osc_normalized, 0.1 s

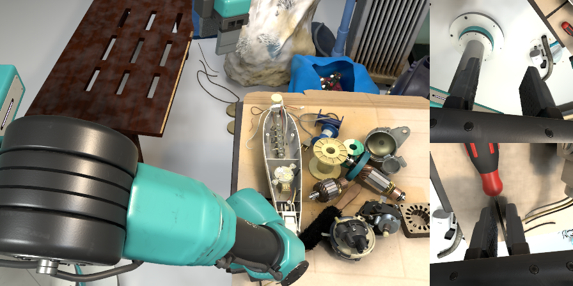R 668 -171 26, 16 1 -99, 99 6 16, 14. L 595 148 320, -12 -6 -99, 49 -87 0, 50. Camera 579 -504 807, 1 64 -77, 100 -2 0

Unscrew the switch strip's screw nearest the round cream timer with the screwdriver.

[0.000, 0.000, -0.006, 0.000, 0.000, 0.000, 0.70, 0.000, 0.000, 0.000, 0.000, 0.000, 0.000, -0.07]
